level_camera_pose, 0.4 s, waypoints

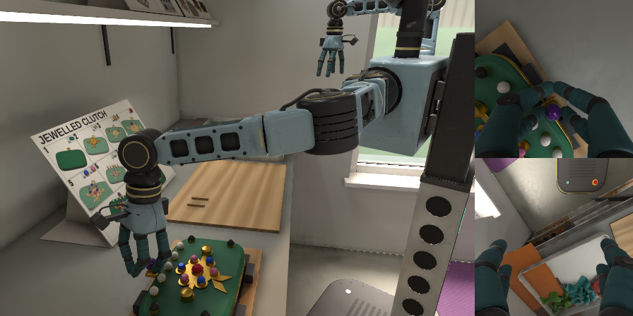R 362 149 1307, 0 100 0, -62 0 -78, 112, tips 19 -66 131, 19 66 131, -19 66 131, -19 -66 131. L -176 407 496, -9 99 -11, -72 1 70, 0, tips 19 6 130, 19 -6 130, -19 -18 131, -19 17 131. Base. Camera 476, 0 36 93, 100 0 0
R590537577500600500438500422112t500500500i500500500m500500500r500500500 L456602374491599489428501570000t500500500i500500500m500500500r500500500 B500500500

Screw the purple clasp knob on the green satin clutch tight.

L456601374489599490436501577000t500492495i500514493m500517493r500484494
